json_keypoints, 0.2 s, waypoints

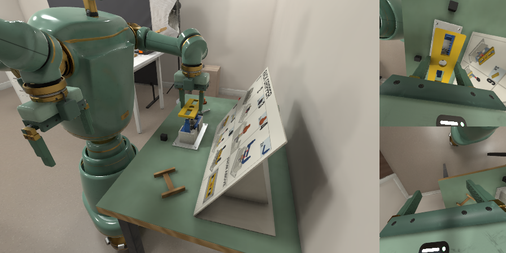R 287 -379 973, 0 0 -100, 0 100 0, 110. L 479 -32 928, 0 0 -100, 100 -1 0, 57. Base. Camera 659 -643 1254, -25 80 -55, 96 29 -1
{"right": {"points": [287.1, -379.1, 1092.6, 287.0, -444.1, 972.6, 287.0, -314.1, 972.6]}, "left": {"points": [479.1, -31.4, 1048.1, 517.3, -31.8, 928.0, 440.0, -31.3, 928.2]}, "base": [0.0, 0.0, 0.000]}

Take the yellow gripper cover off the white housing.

{"left": {"points": [472.1, -21.1, 1048.6, 505.5, -21.4, 928.5, 438.2, -21.1, 928.7]}, "base": [0.0, -0.1, 0.000]}
